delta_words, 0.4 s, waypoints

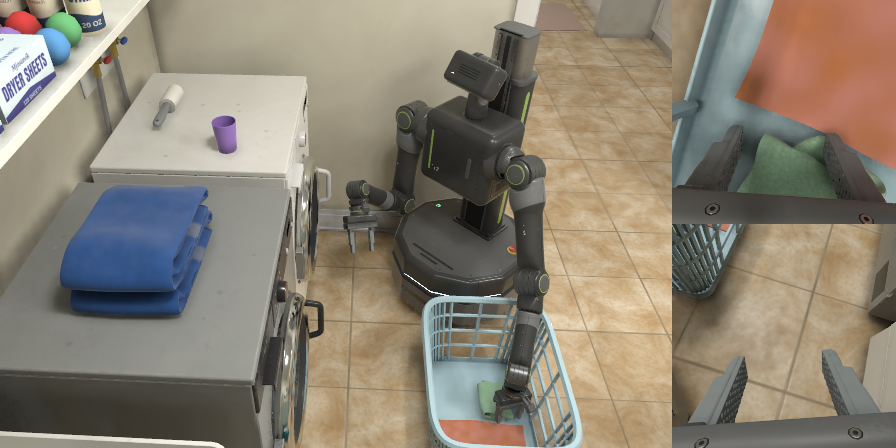R 90 1370 1511, 8 79 -61, -94 -14 -30, 60. L 572 1726 1070, 2 99 -11, -97 -1 -23, 64. Camera 1751, 0 64 77, 100 0 0

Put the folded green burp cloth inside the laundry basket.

R right 0 tipaway 0 L left 6 down 2 tipaway 0 close 25
